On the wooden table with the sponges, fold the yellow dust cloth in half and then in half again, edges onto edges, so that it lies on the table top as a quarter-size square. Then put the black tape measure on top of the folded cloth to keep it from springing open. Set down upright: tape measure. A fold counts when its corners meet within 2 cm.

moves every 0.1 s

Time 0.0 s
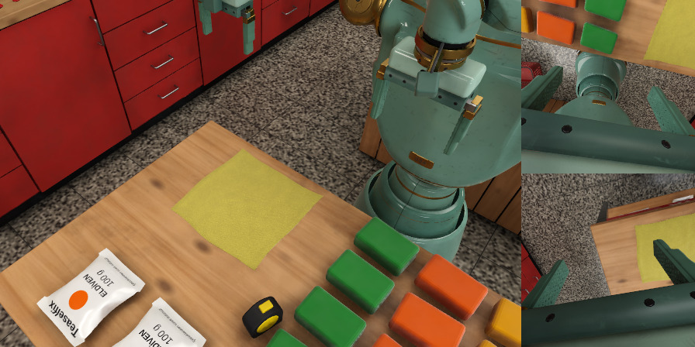C549 R480622458500600500577500436110e515560521 L554606369500600500423500564110e620558339

R500500500500500500489 L500500500500500500489
R499503493500494500500 L493505502500506500500
R497509481500485500477 L481514505500514500477
R494517469500476500500 L469525507500523500500
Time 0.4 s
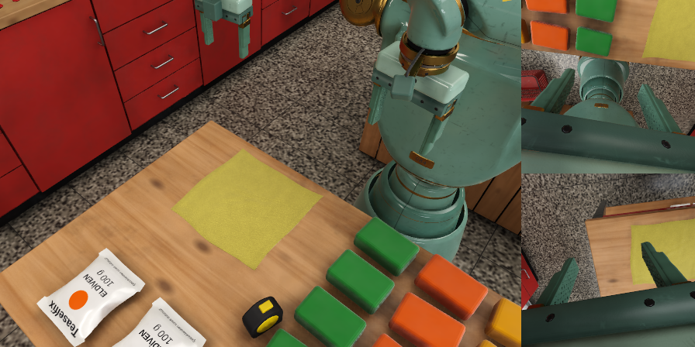C549 R479624452500600500586500449082e511561519 L548610370500600500434500575082e615561339

R492523460500469500483 L460534509500530500483
R492526456500465500500 L456538510500534501500
R493528456499464500483 L457540510500535501483
R493529458498464500500 L460542510500535501500
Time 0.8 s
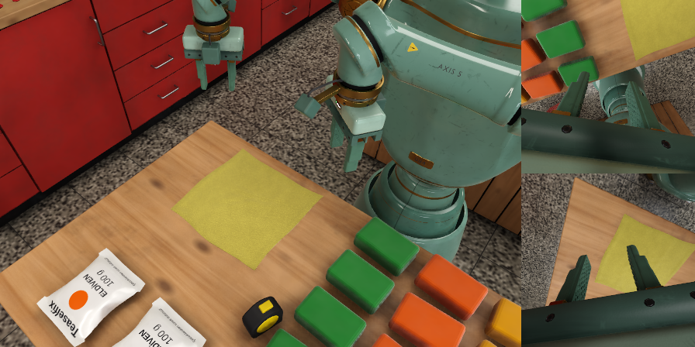C549 R475636433501600501600499499048e495568504 L530627375501600500479500598048e596578342

R493531459499463500492 L461545510500535501492
R494534460499463500500 L464548509500535501500
R494536462498464500500 L468550508500535502500
R495537469498466500500 L475549507500533502500
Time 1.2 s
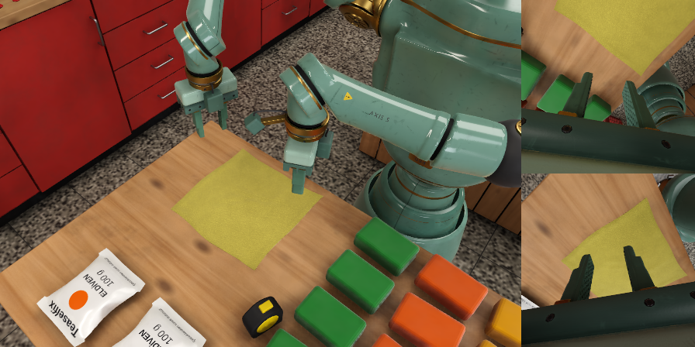C549 R472652416501600501586498552040e486573485 L515649379501600501532499595040e583599352

R497536477498469501500 L482546505500529502500
R498530486498475501500 L490538503499523502500
R500524493499481501500 L495529502499518501500
R500516497499489500500 L498518500500511501500
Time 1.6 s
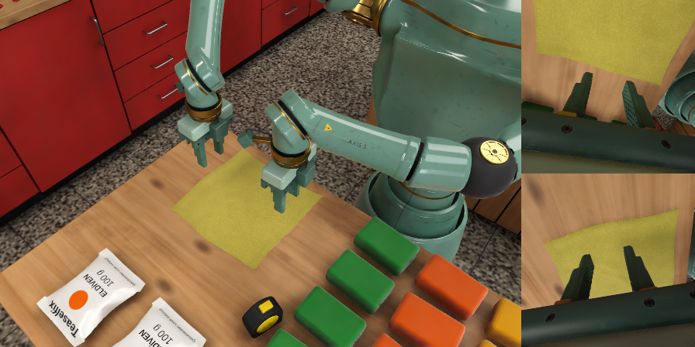C549 R471665411500600501563499577040e482580476 L511665380501600500561499580040e579613358

R500506499499495500500 L500507500500504501500
hold
hold
hold
hold
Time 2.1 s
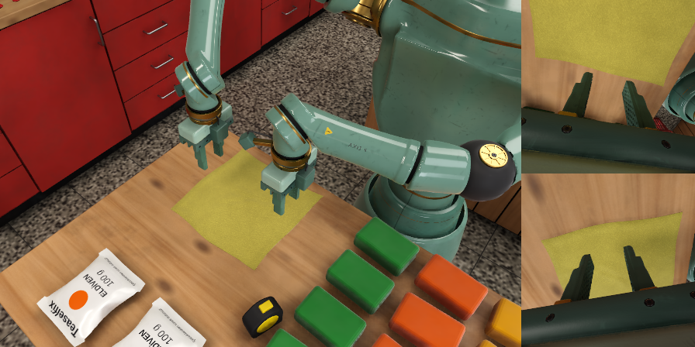C549 R471665411500600500562500579040e482581476 L511666380500600500562500579040e580614358

R501511500 L500511499
R501523500 L500523498
R500529499 L500528499
R500528500 L500528499
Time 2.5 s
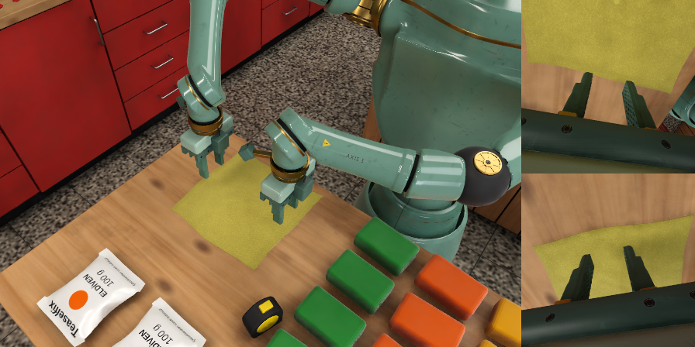C549 R471674410500600500562500579040e481585473 L511674379500600500562500579040e580619359

R501523500e497514495 L500524499e502509502
R501518500 L500519500e501513504
R500515501 L500514499
R500511501 L501511500
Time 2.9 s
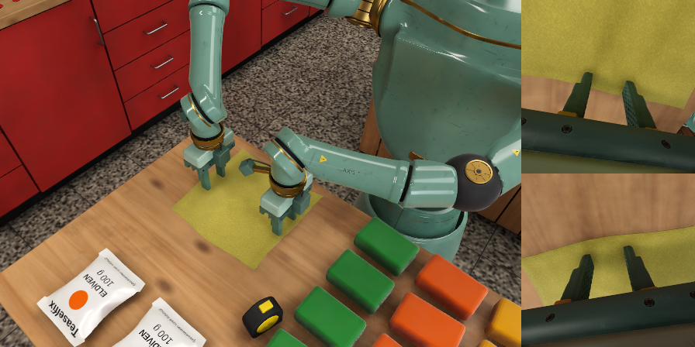C549 R471683410500600500562500579040e480590471 L511683379500600500562500579040e580625360

R501506501 L501506500
hold
hold
R501505501500501500490 L500503500500500500490
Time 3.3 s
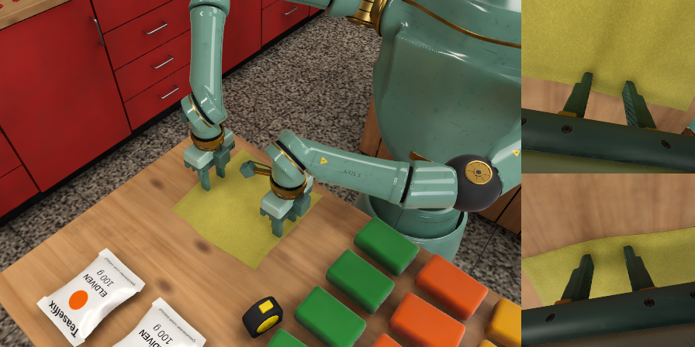C549 R471683410500600500562500579040e480590471 L511684379500600500562500578040e581626361

R501504501500501500490 L500504500500500500490
R501504501500500499490 L500504500500500500490
R500503501500500500490
R500504501500500500490
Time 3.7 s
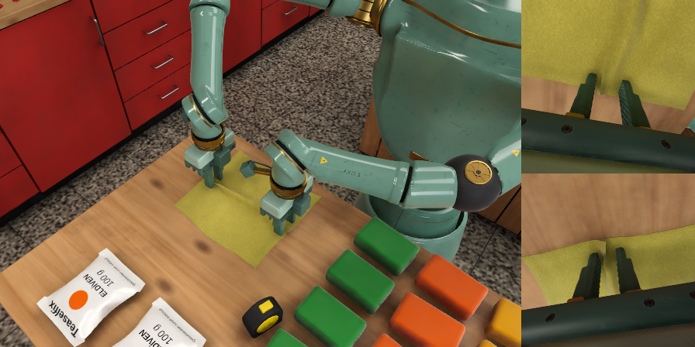C549 R471683410500600500562500578021e480590471 L511684379500600500562500578030e581626361

R500504500500500500490 L500504499500500500490
R500504500500500500490 L500504499500500500490
R499503501500500500494 L500503499500500500490
R499503501500500499494 L500503499500500500490
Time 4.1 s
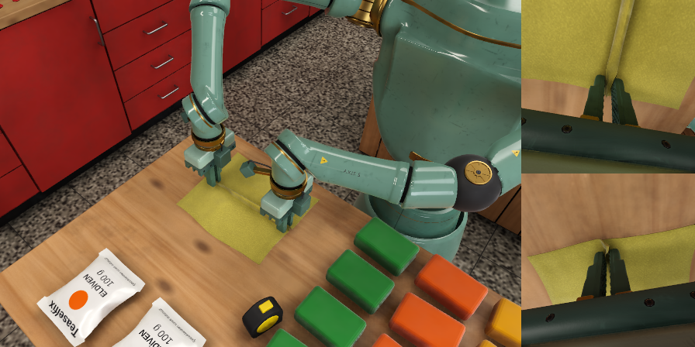C549 R471683410500600500562500578006e480590471 L511684379500600500562500578011e581626361

R499501501500500500500 L500501499500500500494
R499494500498500502500 L499494499498500502495
R499484499496500503500 L499484498496500504500
R497471496493500505500 L497471495493500505500
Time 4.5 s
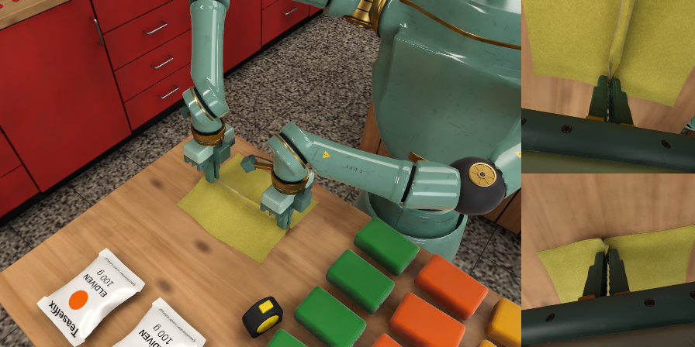C549 R470678410496600495562506578005e480588474 L510679378496600495562506578003e581624359

R494463492491500507490 L495463492491500506500
R492461488490500507500 L492462489491500507500
R489464485491500507500 L489464485491500508500
R488469484492500507500e502496509 L488468484491500507500
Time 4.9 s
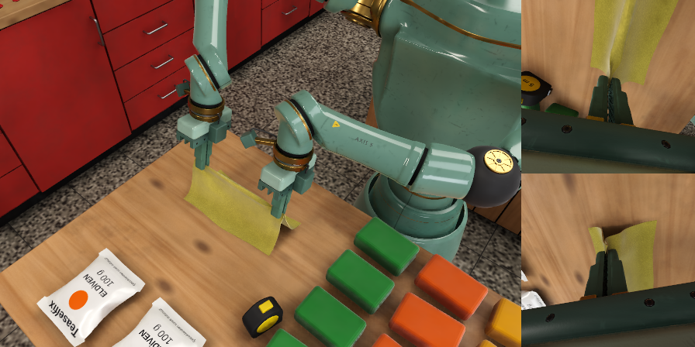C549 R466662404485597481560524576002e482582481 L506663372485597481560524576003e581615355

R488474484492500506500e501498504 L488474484492500506500
R490481487494500505500 L490481487494500504500
R492486489495500503500 L493487490495500503500
R496493494497500502500 L496493495
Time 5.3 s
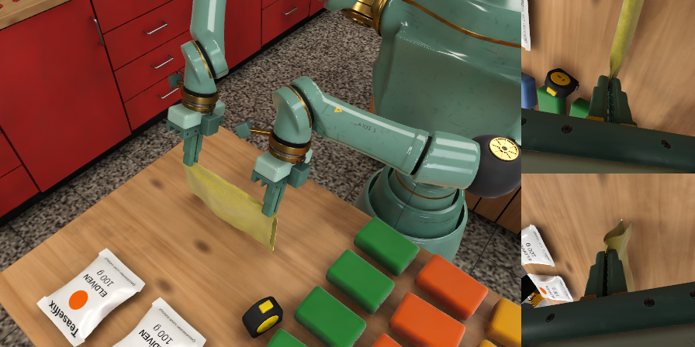C549 R462654399479594473559534574002e482581482 L502655367479594473559534573003e580610356

hold
hold
hold
hold
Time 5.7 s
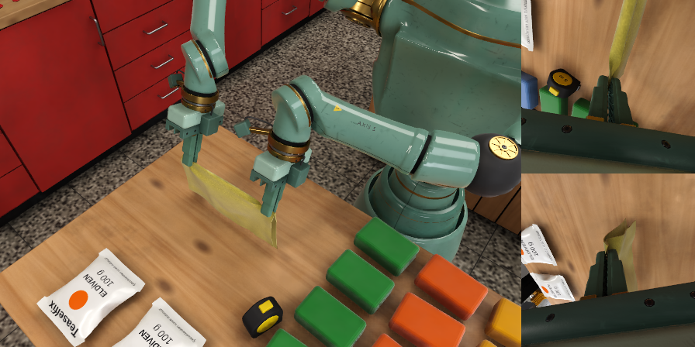C549 R462654399479594473558534573002e482581482 L501655367479594473559534573003e580609356

hold
hold
hold
hold
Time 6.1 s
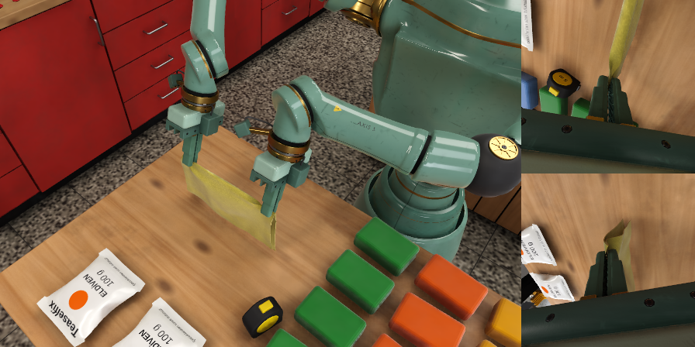C549 R462654399479594473558534574002e482581482 L501655367479594473559534573003e580609356

hold
R500499500
hold
R504502505499500501500 L504502505499500502500
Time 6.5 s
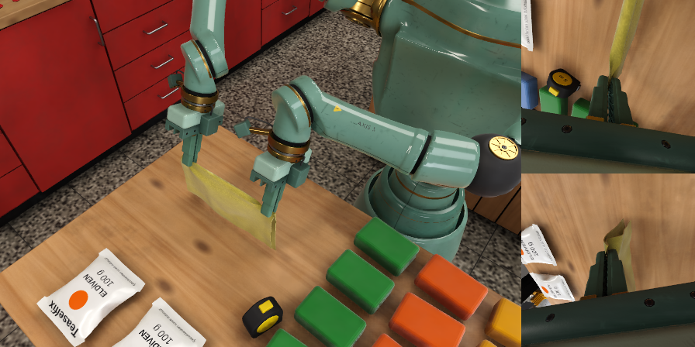C549 R462654399479594473558535573002e482581482 L501655367479594473559534573003e580609356

R509506511497500502500 L509506510497500503500
R513510516496500503500 L513511516496500502500
R516514519496500503500 L515515520497500502500
R516518521497500502500 L516518521497500502500
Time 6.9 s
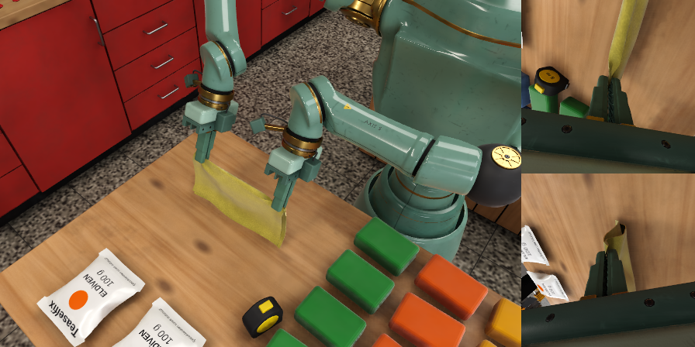C549 R468660406474591468557541571002e483585491 L507661374475591468557541571003e582612353

R517521522497500502500 L518521522496500503500
R518522523497500502500e503524527 L518522523497500503500
R519523524496500502500 L519523523497500502500
R519523524496500503500 L519523523497500502500
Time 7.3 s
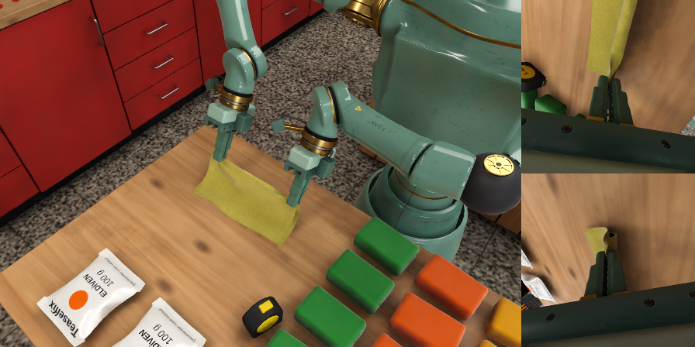C549 R475670416471588463555547569002e485595503 L515671384470588463555547569003e583616353

R520522524497500503500 L519522524497500502500
R519519522497500502500 L518520523497500502500
R516516520497500502500 L517517521497500501500
R514513518498500502500 L514513517498500501500
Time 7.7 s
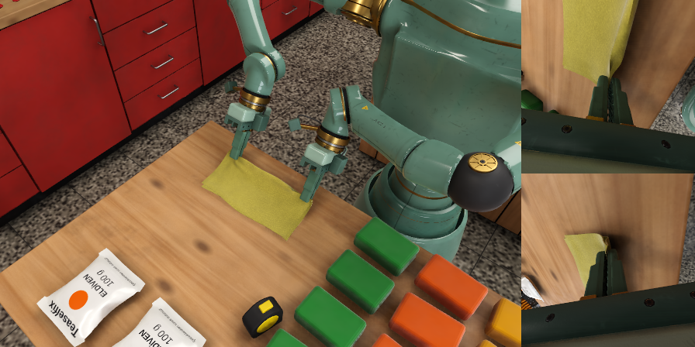C549 R483679426468586460553552567002e490605514 L523680394467585460553552567003e581620357

R511509514498500501514 L511509514498499501512
R507505509 L507505509
R504501505500500500514 L504501505500500500514
R503497504 L504497504
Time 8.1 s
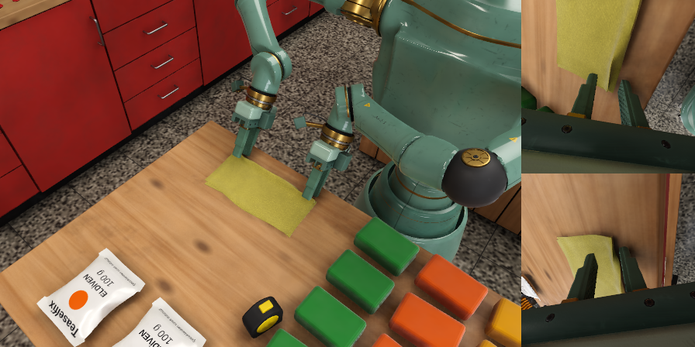C549 R486680429467585459553553566030e494609519 L525681397467584458552554566028e580620359

R505494505500499500500 L507496507501500499503
R506485504504490501500 L507482504502500498500
R505477500509478502505 L506467499504500497500
R506472490513469502500 L513459491506500496500
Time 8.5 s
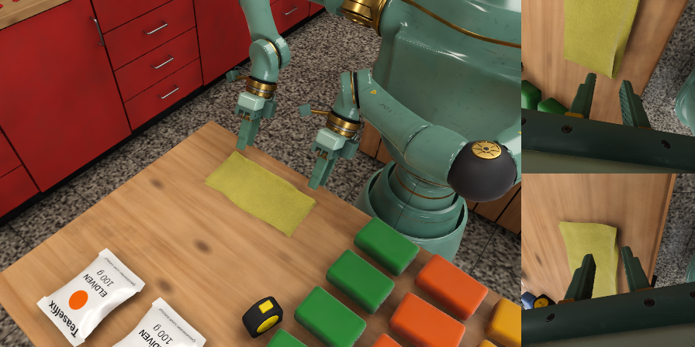C549 R488673430475588460536547581035e498613524 L528671398469587462554549569031e580615357

R508471481515463502503 L522455485507500494503
R509475473516459502500 L531457477507500494500e523470466
R509482467517459502500e471451440 L537464473507500494500e530476463
R508487464517459502500 L542471469507500494500e537480462
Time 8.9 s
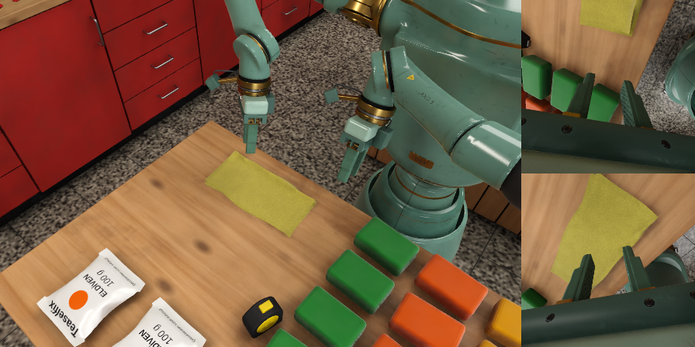C549 R492663417494596474478524595038e486596505 L542654388477593472558536573034e589602343

R507492463517459502500 L545477467507500493504e543485462
R506496466514463502500 L547482467507500493500e548491464
R506499470512468502503 L547486467507500493500e552496467
R504499477510474502500 L548489466507500493500e558499470
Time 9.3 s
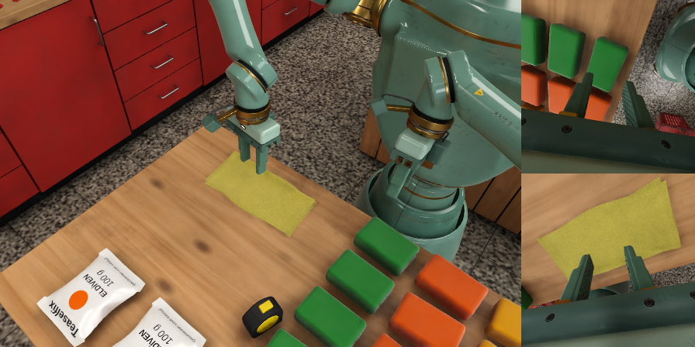C549 R494662403500600495431504573041e481583475 L562647373485597483561523576038e610598326

R503499483507480501500 L548491465507499494500e562501475
R501500490504489500500 L548493466507499494500e564504481
R500500497501496500500 L548495466507500493500e567507486
L545497469507500493500
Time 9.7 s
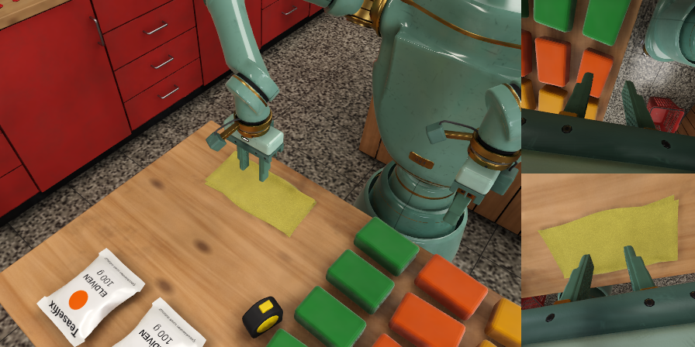C549 R495662399500600500421500562041e482582466 L583644357494600494562509578038e639600317

L540498473506500494500
L531499478504500496500
L523499483503500497500
L513499491502500498500
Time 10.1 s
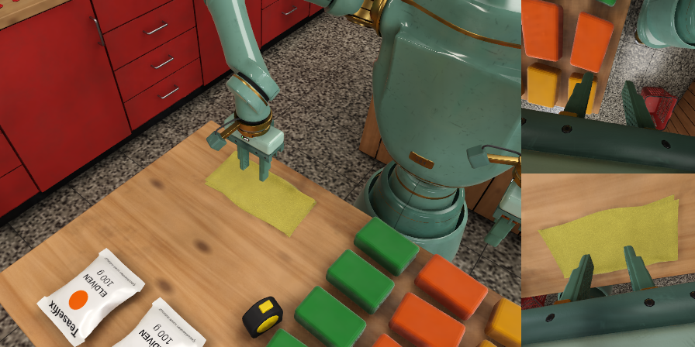C549 R495662399500600500421500562041e482582466 L595644348499600500562501578038e658602316

L505500497
L501500499
hold
R501500501
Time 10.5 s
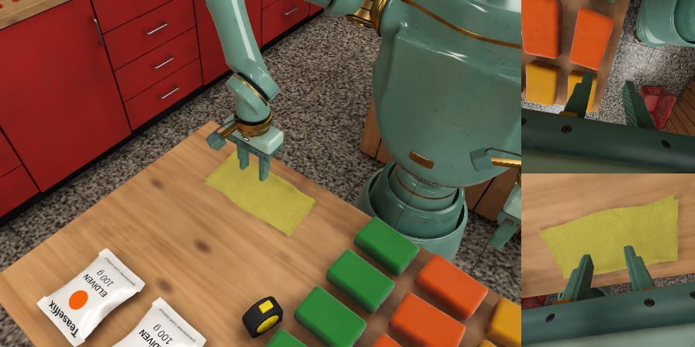C549 R495662399500600500422500562041e482582466 L596644348500600500562500578038e660602317

R507504508
R514511517500501500500
R517516521
R517520521500501500500
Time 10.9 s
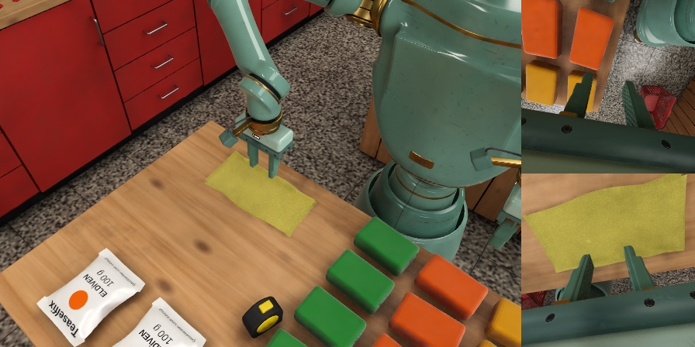C549 R500668406500600500422500563041e481583469 L596644348500600500562500578038e660602317

R516524519
R513527515e498508498
R509526511e499507494
R505522506
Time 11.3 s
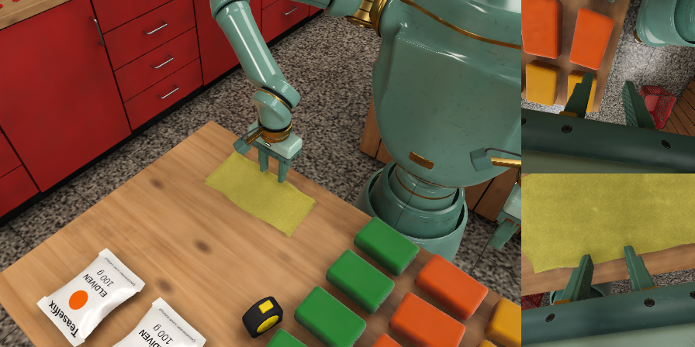C549 R505679412500600500423500563041e480587469 L596644348500600500562500578038e660602317

R503517503
R501513502
R500508502500500500497
R500504501500500500490
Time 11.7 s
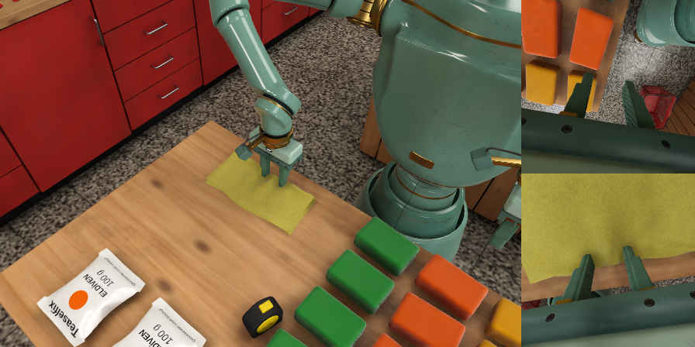C549 R506683412500600500422500563031e480589467 L596644348500600500562500578038e660602317

hold
R500504501501500500509
hold
hold
hold
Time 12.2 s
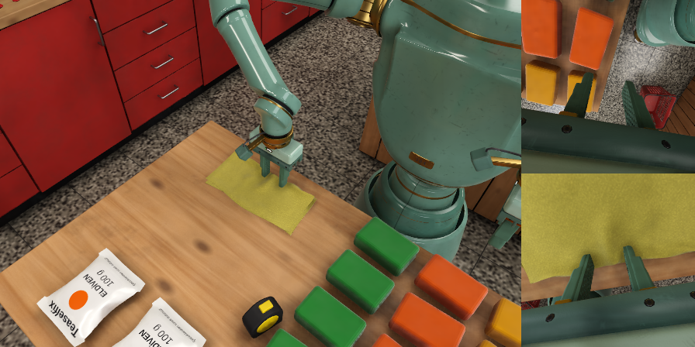C549 R506683412500600500422500563040e480589467 L596644348500600500562500578038e660602317

R500504501500500500490
R500504501500500500490
hold
R499504501
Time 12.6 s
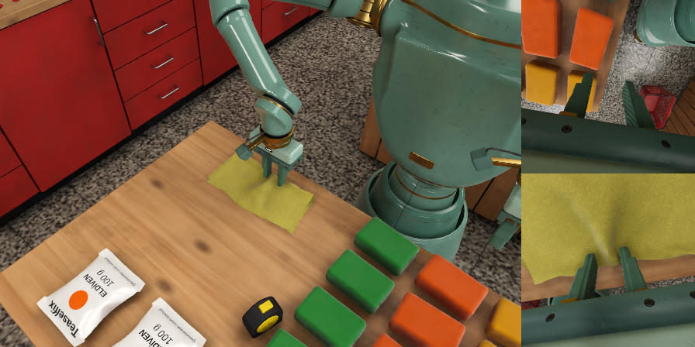C549 R506683412500600500422500563030e480589467 L596644348500600500562500578038e660602317

R499504501500501500490
hold
R500503501501500500490
hold
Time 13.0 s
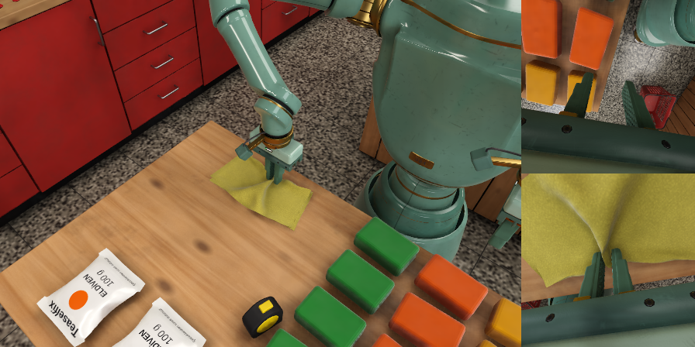C549 R506683412500600500423500564011e480589467 L596644348500600500562500578038e660602317

R500504501500500500494
R500504501500500500494
R500503501
hold
R500502501
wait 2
R500499501
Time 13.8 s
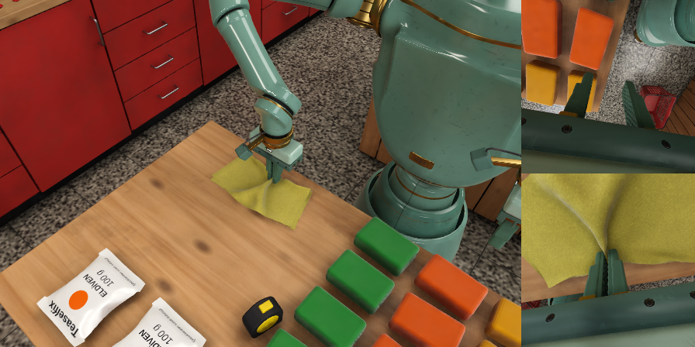C549 R506683412499600500423500564004e480589467 L596644348500600500562500578038e660602317

R500496501500500500519
hold
hold
R500499500
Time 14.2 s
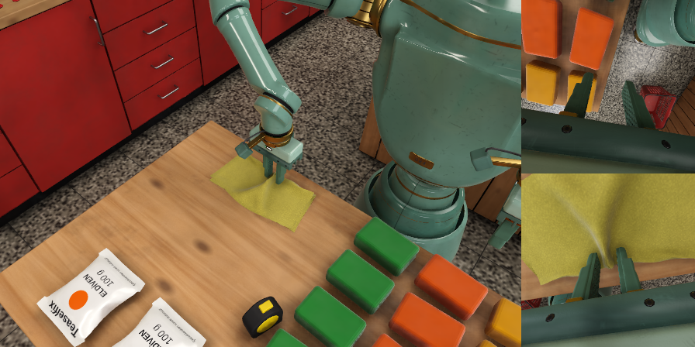C549 R506682412500600500423500564023e480588467 L596644348500600500562500578038e660602317

hold
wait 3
R500498499500500500523
R496491495
R491484490
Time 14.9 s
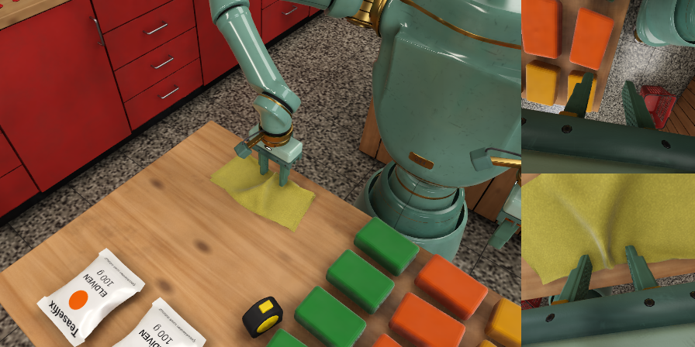C549 R505680411500600500423500563046e480587467 L596644348500600500562500578038e660602317

R486489482
R483497477e501503487
R488501485
R496501496
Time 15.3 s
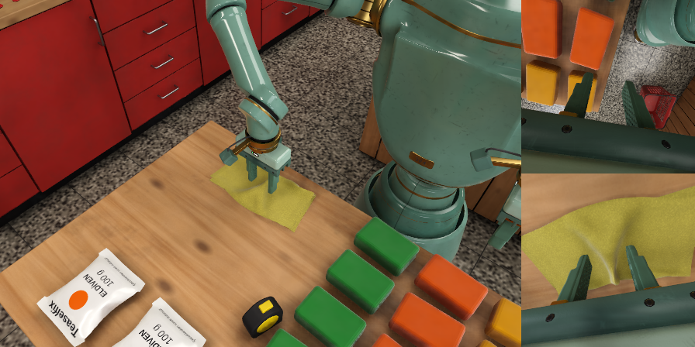C549 R499678403500600500423500563046e481587464 L596644347500600500562500578038e660602317

hold
hold
R502505503
R505511506
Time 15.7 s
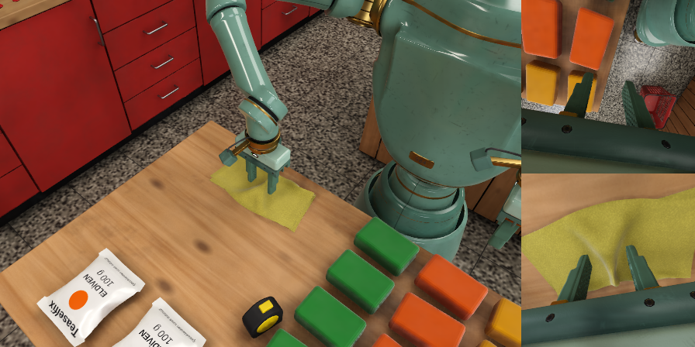C549 R499679404500600500423500564046e481587464 L596644348500600500562500578038e660602317

R504511505
R502509502
R500507500
R500506500
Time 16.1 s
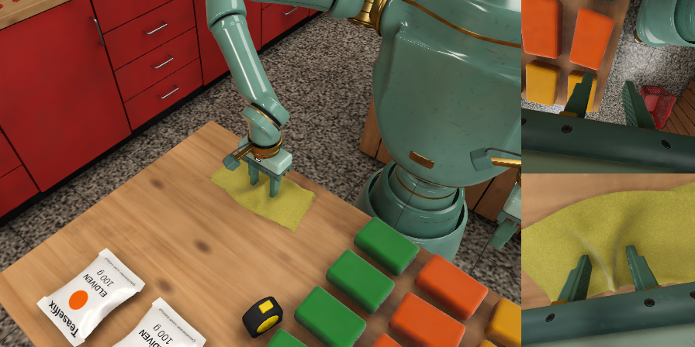C549 R500683405500600500423500563046e480589463 L596644348500600500562500578038e660602317

hold
R500504500500500500490
hold
R500504501501500500497
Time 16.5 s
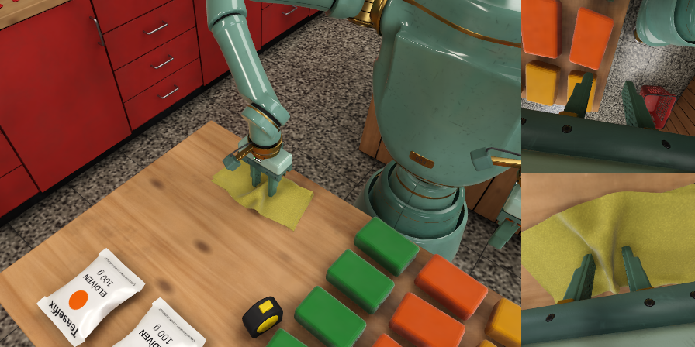C549 R500683405500600500423500563036e480589463 L596644348500600500562500578038e660602317

hold
R500504501500500500490
hold
R499503501500500500490
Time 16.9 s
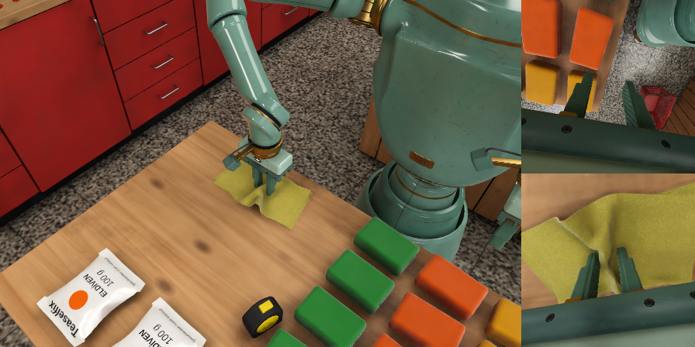C549 R500683405500600500423500563024e480589463 L596644348500600500562500578038e660602317

R500504501501500500490
R500504501501500500493
R500504501500500500493
R499503501
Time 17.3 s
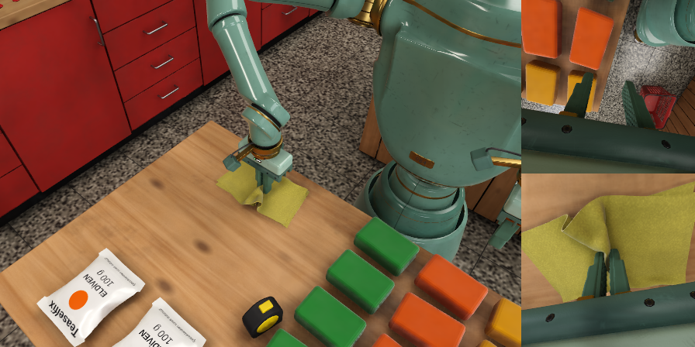C549 R500683405500600500422500563006e480589463 L596644348500600500562500578038e660602317

hold
R500502501500500500495
hold
hold
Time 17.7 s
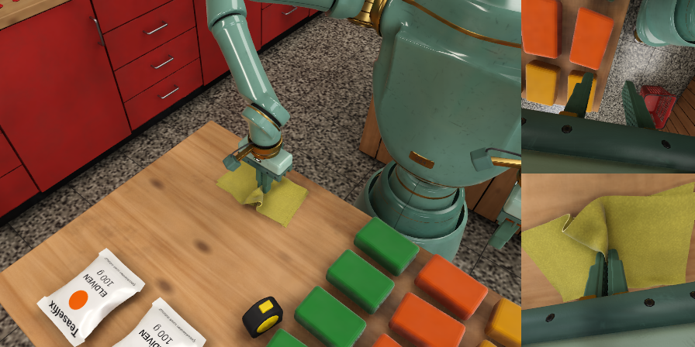C549 R500683405500600500422500563003e480589463 L596644348500600500562500578038e660602317

R501494501499501498500
R502484499497501495500
R505472496494500493500
R508464494493500491500e502485521 Le500499500
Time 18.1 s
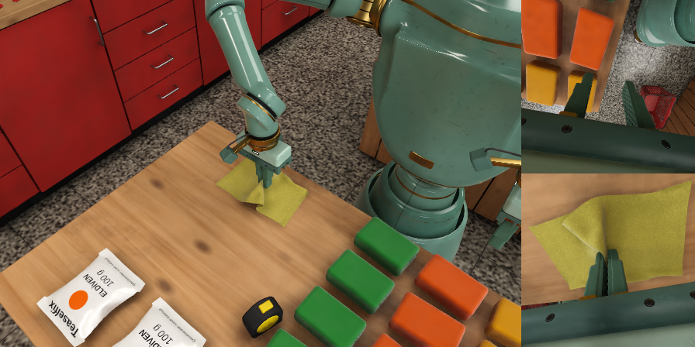C549 R501676404506600494423508563003e480587468 L596644348500600500562500578038e660602317

R512463491493500490500
R515464488493500490500
R516469488493500491500
R516475488494500492500
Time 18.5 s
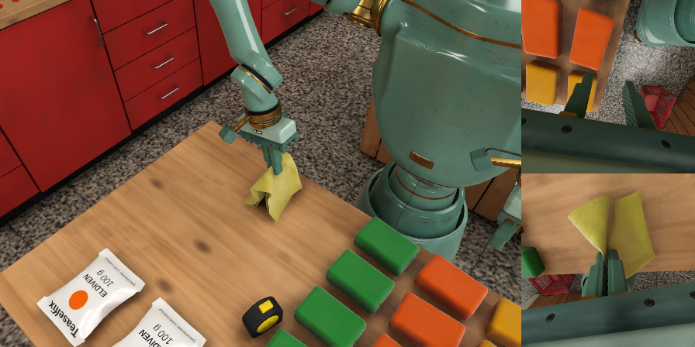C549 R507661399520597483425526562003e482582475 L596644348500600500562500578038e660602317

R514482489495500494500
R511487491497500495500
R506493496
R502498499499500499500
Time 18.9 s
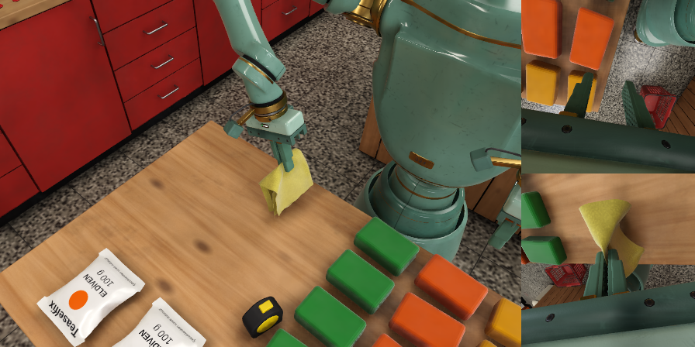C549 R511655395526594479427533560003e482581474 L596644348500600500562500578038e660602317

hold
R500500501
hold
hold
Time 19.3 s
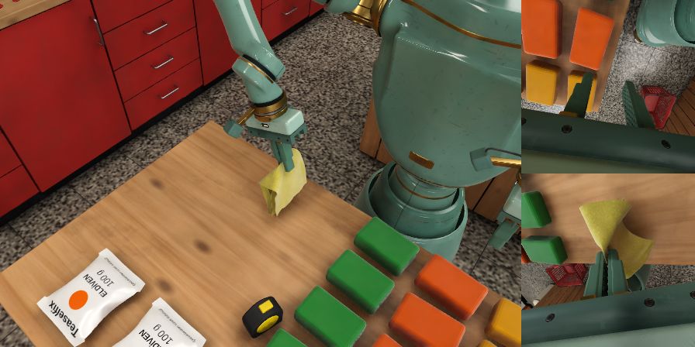C549 R512655395526594478428534560003e482582475 L596644348500600500562500578038e660602317

hold
hold
hold
hold
